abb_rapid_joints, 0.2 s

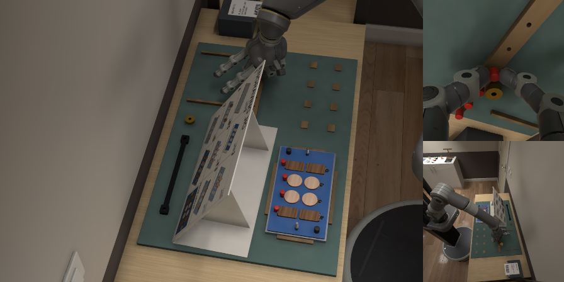R joints 10 36 11 103 -30 38 -42, 659 -39 50, 18 -9 -98, 68 73 6, 10, tips 0 -17 176, 30 124 157, 0 16 179, -30 125 157. Torso joints 730. Base. Camera 86 1221 1487, 32 -53 -78, -88 -47 -4
MoveAbsJ [9.8,35.9,10.6,102.7,-30.3,38.0,-41.9], vmax, fine, tool0;
g_MoveTo 9.6;
Set_thumb [0.0,-16.6,176.4];
Set_index [30.3,124.4,157.2];
Set_middle [0.0,16.3,178.7];
Set_ring [-30.3,124.5,157.0];
Set_torso [729.8];
Set_base [0.0,0.0,0.0];

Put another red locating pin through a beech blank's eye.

MoveAbsJ [9.9,35.5,10.8,102.6,-30.2,38.6,-42.2], vmax, fine, tool0;
g_MoveTo 0.0;
Set_thumb [0.0,-11.7,173.8];
Set_index [30.3,118.9,161.7];
Set_middle [0.0,6.4,174.6];
Set_ring [-30.3,119.0,162.0];
Set_base [-0.1,0.0,0.0];
